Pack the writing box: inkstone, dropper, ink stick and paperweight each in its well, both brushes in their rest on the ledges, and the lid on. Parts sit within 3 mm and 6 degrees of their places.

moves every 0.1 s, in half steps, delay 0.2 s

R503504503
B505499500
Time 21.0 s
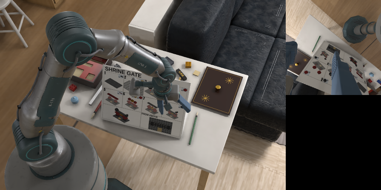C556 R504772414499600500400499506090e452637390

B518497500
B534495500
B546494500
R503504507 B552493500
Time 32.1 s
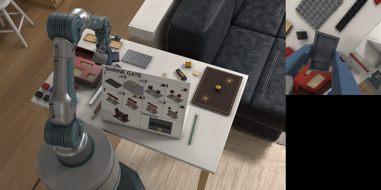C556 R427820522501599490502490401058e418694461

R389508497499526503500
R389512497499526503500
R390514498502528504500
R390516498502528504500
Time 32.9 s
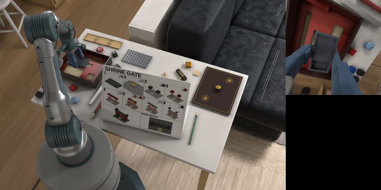C556 R381824520498599490464490407058e397694461

R479504503501506502500
R495502504
hold
hold
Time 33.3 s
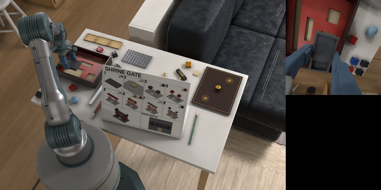C556 R374825520497600491459490409058e394695461

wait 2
R502502504
R504502505
hold
R503502503
hold
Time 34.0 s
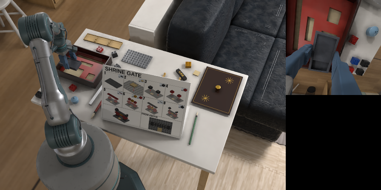C556 R374825520496599491459490409058e394695462

hold
R502508499
R502518495
R500532496498500501500
R502542499
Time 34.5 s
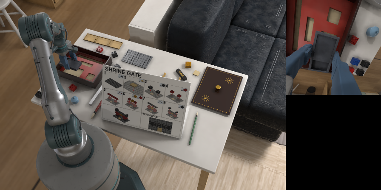C556 R374827520496599491459490409058e394695462

R503546501
R503542501
R501528502
R501516502
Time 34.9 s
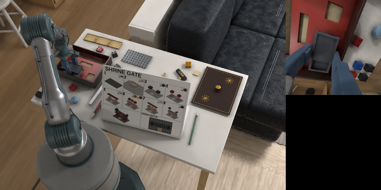C556 R374835519496599490459489409058e393700467

hold
hold
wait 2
R503502503
R503502503502500499500
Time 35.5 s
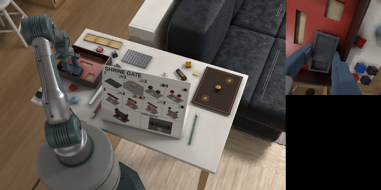C556 R374837519496599490459489409058e392701468

R503504503
R503506501
R503508501
R501508502
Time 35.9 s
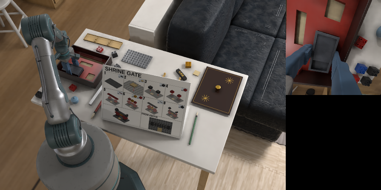C556 R374838519496599491459490409058e392701468

R502506504
R502506504
R503506501
R503506501
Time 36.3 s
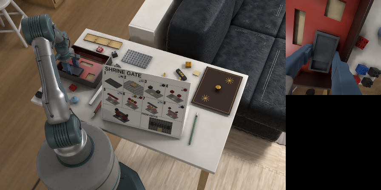C556 R374839519496599491459490409058e392702468

R503500501
hold
hold
hold
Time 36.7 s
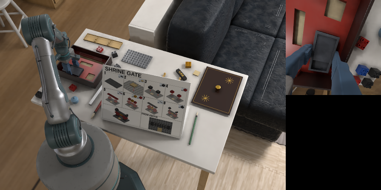C556 R374839519496599491459490409058e392702468

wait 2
R501502502500500500514
R500502500500500500504
R500500500
R502498499
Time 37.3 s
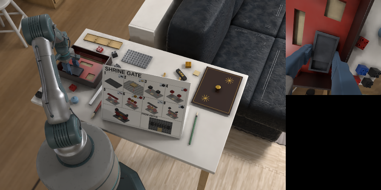C556 R374839519496599491459490409071e392702468

R503494501
R503488501
R502468504
R502448499
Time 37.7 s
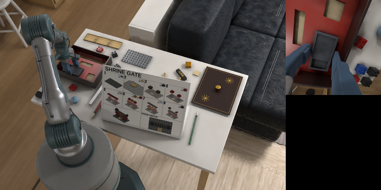C556 R374837519496600491459490409062e392701467

R504438485498502501500
R508444468498504501487
R513464440500506500500
R518486413500508500500
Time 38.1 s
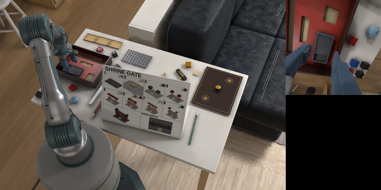C556 R375826516496599491458490410062e394693459

R521500394498508501500
R523506389498510501500
R522508387498510501500
R521508390498510501500
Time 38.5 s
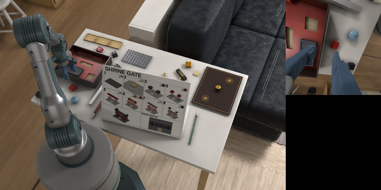C556 R378824495495600491452490413049e396684447

R520518406497508499500
R516526427497506499500
R509530457498504501500
R506528480
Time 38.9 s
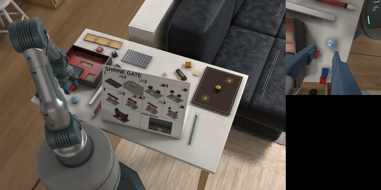C556 R382827475495600492447490416049e398679439

R504518494
hold
hold
R503512503
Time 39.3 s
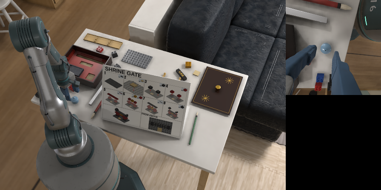C556 R382830472495599491446490416049e397680440

R503524503
R503538503
R502546504
R502546504
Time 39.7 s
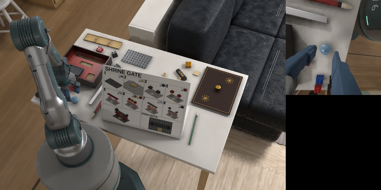C556 R382834472495599491446490416049e397682444

R503538501
R503524501
R503514501
R503508503
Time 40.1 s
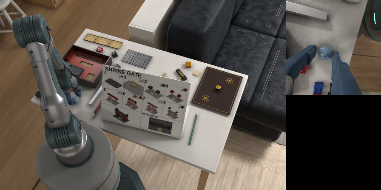C556 R382841472495599491446490416049e395687452

R504506505
hold
hold
R503502501500502500460
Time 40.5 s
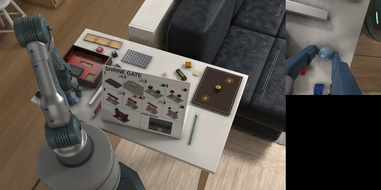C556 R383842472495599491446490416049e395688453

R503502501500502500460
R503502501500500500460
R503504501500500500460
R503504501500500500490
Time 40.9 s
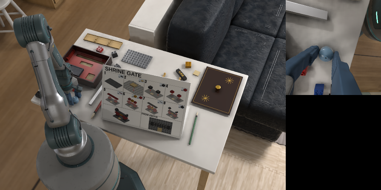C556 R383842472495599491446490417039e395688452

R503502501500500500490
R503502501500500500490
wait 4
R503498503
R503488503
R503466503
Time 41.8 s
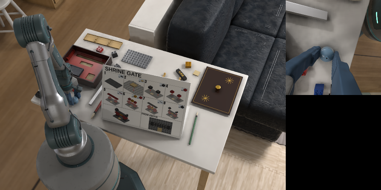C556 R383842472495600492446490417038e395687452

R504446505
R511430519498496501500
R519426538498494501500
R532436562497492499500
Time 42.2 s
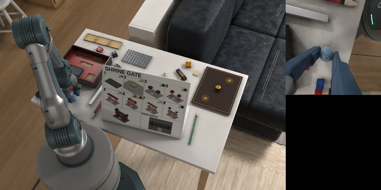C556 R383833473495600492446490416038e398681442

R541452582499492498500
R548474599499490498500
R550494603500490500500
R549512601502490499500
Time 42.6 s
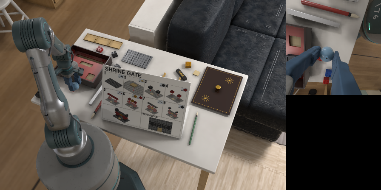C556 R390820486495599491451489413038e403680441

R545522592501490497500
R533524571501492497500
R521520548502496499500
R512512523
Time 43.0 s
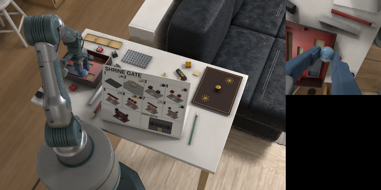C556 R399822506496599490458489410038e407688454

hold
hold
hold
R501512502
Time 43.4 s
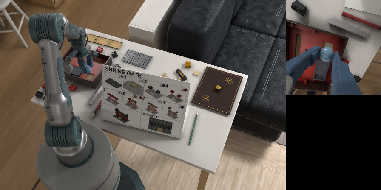C556 R401824510496599491458490410038e407689456

R499524503498498501500
R500538504
R502546504
R501548502
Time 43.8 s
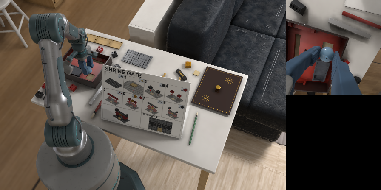C556 R401827510496599490459489409038e407691458

R501542502
R501528502
R503516503
R503508501
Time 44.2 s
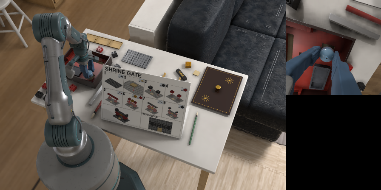C556 R401836510496599490459489409038e407695463

hold
hold
hold
hold
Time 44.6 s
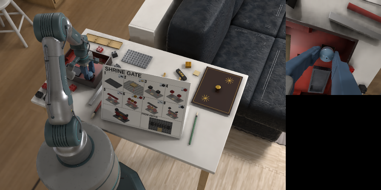C556 R401837510496599490459489409038e407696464

R503502503
R503504503
R503506503
R503508501
R503508501
R501508502
R501508502
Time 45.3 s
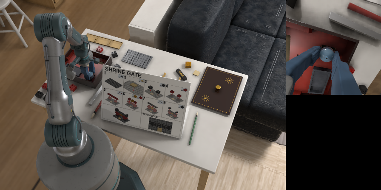C556 R401838510496599490459489409038e407696464

R501508502
R503508501
hold
R503506503
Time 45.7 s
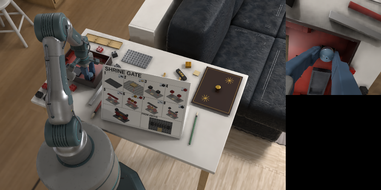C556 R401839510496599490459489409038e407697465

hold
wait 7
R500502500500500500514
R500502500500500500504
R500500500
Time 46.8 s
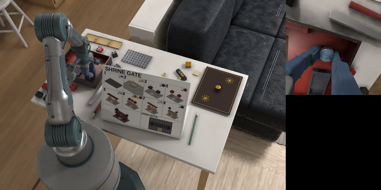C556 R401839510496599490459489409038e407697465

R503498501
R503494501
R503484501
R503460501
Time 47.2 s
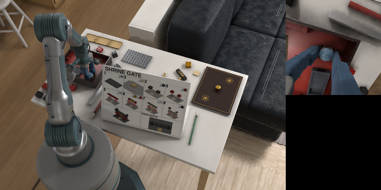C556 R401839510496599490459490409042e407696464

R503440501500504500500
R507436495501518502500
R512448488500534500482
R518472481500552500500
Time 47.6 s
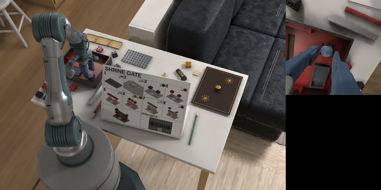C556 R401829510496599491457490410042e407690457

R522494475500566500500
R526506469500576500500
R526506469502578499500
R526508469502576499500
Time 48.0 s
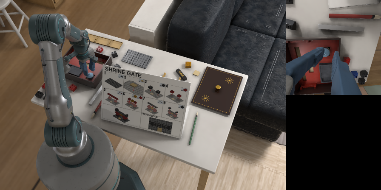C556 R405823505493600494425490435024e410685451

R524508470502576499500
R526508469499578498500
R526508471499576498500
R525508472499574498500
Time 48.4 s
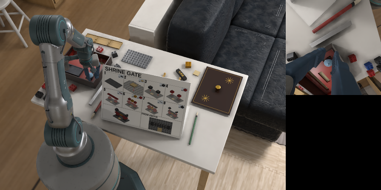C556 R409824498492600500401492485024e413683446

R523508472499568498500
R517504479499552498500
R512504488500534500500
R508504494500516500500
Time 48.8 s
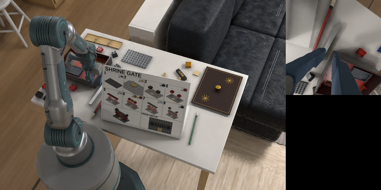C556 R414825491494600503407493536024e414681442

hold
hold
hold
R502516504
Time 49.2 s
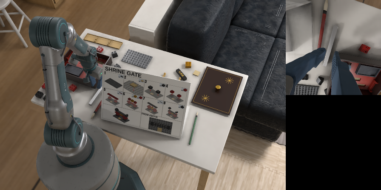C556 R415825490494600504411493546024e414680442

R503530503
R503550503
R503562503
R503564501
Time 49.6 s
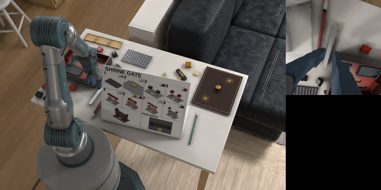C556 R415829490495600503411494546024e415683446

R503556501
R503538501500500500500
R503522501
R504510500
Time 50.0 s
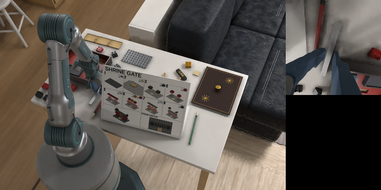C556 R415841490494600503411494546024e417690456

R506504499
hold
hold
R501504502500500500477
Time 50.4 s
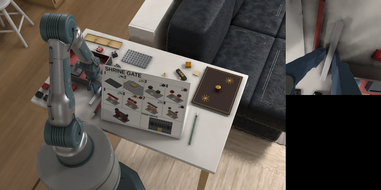C556 R416843490495600503411494546024e417690456

R503504501
hold
hold
hold
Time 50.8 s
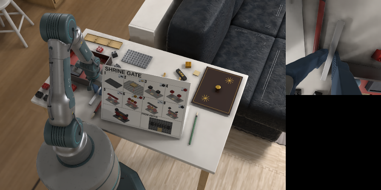C556 R416843490495600503411494546015e417690456

hold
hold
hold
R504504500
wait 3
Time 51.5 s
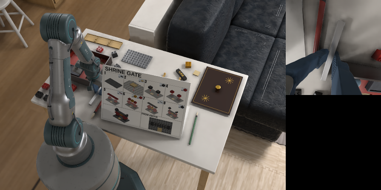C556 R416843490494600503411494546015e417690456

R502498499
R502490499
R501468502
R501446502
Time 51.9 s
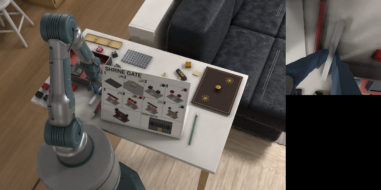C556 R416842490495600503411494546015e417689455

R501424502
R502418504498502501500
R499424513498508501500
R496440526498516501500
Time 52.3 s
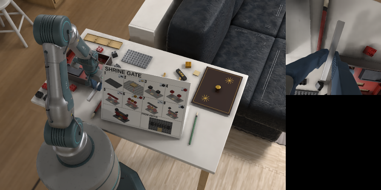C556 R415827490495600503412494546015e415681443

R491462543500528500500
R488482558500540500500
R485494566501546502500
R484496568501546502500
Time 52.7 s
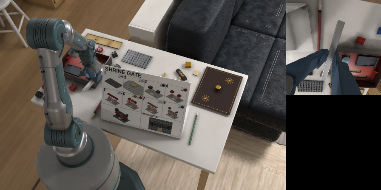C556 R414818497495600504422494563015e413679440

R484496568503546501500
R484496568503548501500
R484496568503548501500
R486496567503548501500
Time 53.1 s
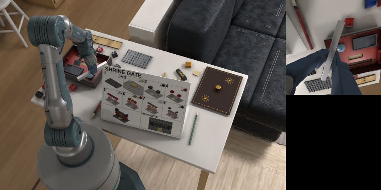C556 R410817511497600506448493585015e411683446

R484496568501548502500
R484496568501548502500
R484496568502548499500
R486498567502548499500
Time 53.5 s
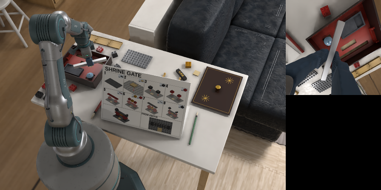C556 R406816525498600507481493598015e409688454

R484506568503548501500
R484518568503546501500
R485532566502544499500
R487538560502542499500
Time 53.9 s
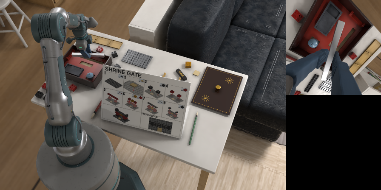C556 R403818539501600508516492598015e406694462

R490534546501532502500
R492522532501522502500
R498510516
hold
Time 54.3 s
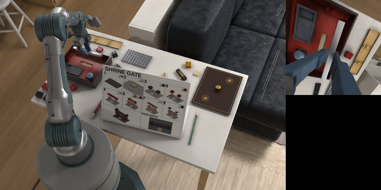C556 R400824549503600508539492592015e404703470

hold
R504510500
R504522498497502499500
R503536497
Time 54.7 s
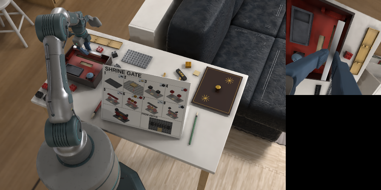C556 R400825549504600508540491591015e404703471

R502544499
R502548499
R503542501
R503530501
